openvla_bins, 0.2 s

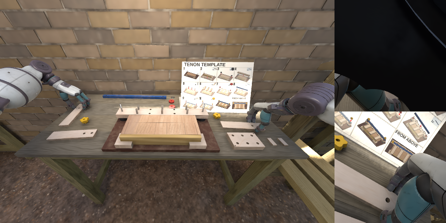R 454 68 584, 0 80 60, 9 -60 80, 44, tips 21 25 153, 29 89 154, 5 90 154. L -566 -32 718, 0 80 60, -100 4 -6, 44, tips 22 -25 153, 30 -89 154, 5 -89 154. Camera 427, 0 -80 -60

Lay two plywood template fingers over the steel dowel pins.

128 126 126 128 128 128 64 128 126 129 128 128 128 128 128 128 128 126 126 128 128 128 63 127 130 129 128 127 129 128 128 128
